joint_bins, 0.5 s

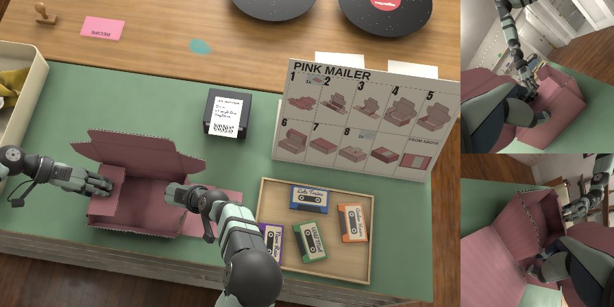R joints 133 18 7 103 -22 -9 -92, 547 -140 33, 37 -4 -93, 16 99 2, 0, tips 14 31 104, 17 41 105, 3 41 104, -10 41 101. L joints 109 32 49 75 0 -57 -99, 543 80 73, -4 -34 -94, 11 93 -34, 44, tips 18 -30 104, 18 -87 105, 2 -88 105, -10 -90 102. Torso joints 617. Base. Camera 225 -263 1100, 38 0 -92, 1 -100 1

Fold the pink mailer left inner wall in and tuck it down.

127 128 128 127 128 127 128 0 128 128 128 128 128 128 128 128 128 128 128 128 137 110 112 127 138 136 124 149 128 128 128 128 125 128 132 125 127 128 128 128 128 128 128 128
